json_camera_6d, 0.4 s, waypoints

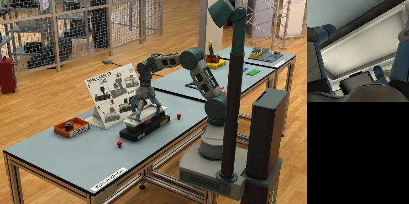R -43 55 2182, 0 91 41, -93 -15 33, 118, tips 0 -68 157, 118 0 143, 0 69 158, -118 0 143. Base. Camera 995, 0 -92 -38
{"arm": {"position": [-0.043, 0.055, 2.182], "rotation": [-0.361, 0.384, -0.850, -0.932, -0.149, 0.329], "gripper": 0.118, "thumb": [0.000, -0.068, 0.157], "index": [0.118, 0.000, 0.143], "middle": [0.000, 0.069, 0.158], "ring": [-0.118, 0.000, 0.143]}, "base": [0.000, 0.000, 0.000]}

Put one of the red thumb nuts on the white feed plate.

{"arm": {"position": [-0.043, 0.041, 2.177], "rotation": [-0.362, 0.382, -0.850, -0.932, -0.150, 0.329], "gripper": 0.117, "thumb": [0.000, -0.068, 0.158], "index": [0.123, 0.000, 0.138], "middle": [0.000, 0.068, 0.158], "ring": [-0.123, 0.000, 0.138]}, "base": [0.000, 0.000, 0.000]}
